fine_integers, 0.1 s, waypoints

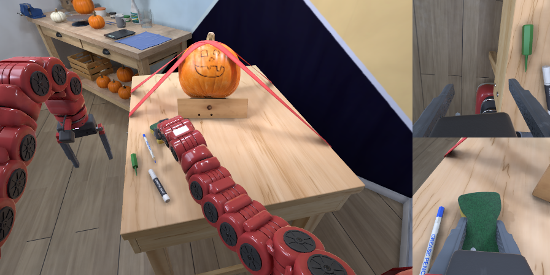R 861 11 921, 75 17 -64, 22 -98 0, 40. L 670 209 1013, 0 0 -100, 16 -99 0, 80. Camera 167 -16 1486, 73 -16 -66, -21 -98 0
86148,1125,92126,-27454,-3063,-12929,3969,66995,20929,101308,-31302,-2465,38,8000

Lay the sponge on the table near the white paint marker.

88055,-1893,91626,-27548,-3058,-12729,3780,67071,20827,101343,-31283,-2445,30,8000
